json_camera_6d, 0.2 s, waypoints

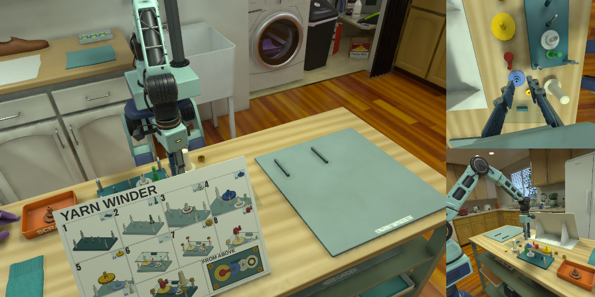R -132 77 957, 5 79 62, -53 -50 69, 34. Base. Camera 740, -6 -79 -61
{"arm": {"position": [-0.132, 0.077, 0.957], "rotation": [-0.848, 0.361, -0.388, -0.527, -0.501, 0.686], "gripper": 0.034}, "base": [0.000, 0.000, 0.000]}

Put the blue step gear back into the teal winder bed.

{"arm": {"position": [-0.112, 0.100, 0.967], "rotation": [-0.834, 0.372, -0.407, -0.549, -0.485, 0.681], "gripper": 0.034}, "base": [0.000, 0.000, 0.000]}
